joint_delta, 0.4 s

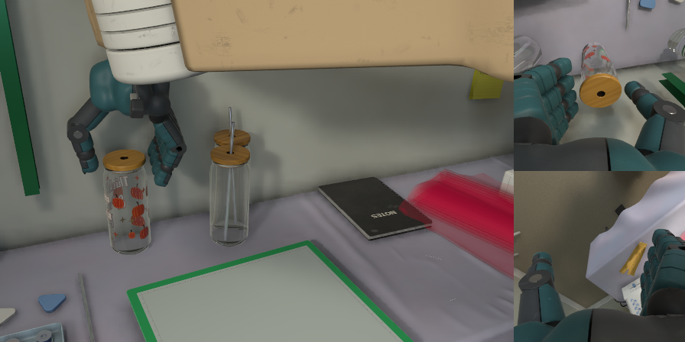R joints 57 16 62 19 -116 -81, 662 -241 226, 0 0 -100, 0 100 0, 156, tips 0 -96 181, 43 93 184, 14 93 184, -14 93 184, -43 93 184. L joints 4 79 56 -108 79 98, 341 838 175, 4 17 -98, -64 76 11, 84, tips 0 57 180, 43 -53 184, 14 -53 184, -14 -53 184, -43 -53 184. Torso joints 533. Camera -267 387 526, 84 30 -45, 36 -93 4

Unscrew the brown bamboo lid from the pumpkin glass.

R500500501500499500500 L508485525436515536500t500499500i500499500m500499500r500499500l500499500
